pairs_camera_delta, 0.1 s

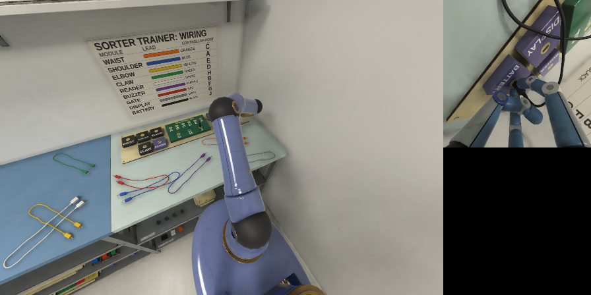R 53 -188 955, -44 5 90, -48 -86 -19, 18, tips 0 28 99, 11 2 143, -11 1 143. Base. Camera 654, 0 -64 -77

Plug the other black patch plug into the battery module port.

position x=-1 y=+5 z=+6 rotation rx=-0.4 ry=+0.1 rz=-0.1 grip=-15 thumb thumb_x=+0 thumb_y=+0 thumb_z=+0 index index_x=-15 index_y=-5 index_z=-8 middle middle_x=+15 middle_y=-4 middle_z=-7 | base forward=+0 left=+0 turn_left=+0.0
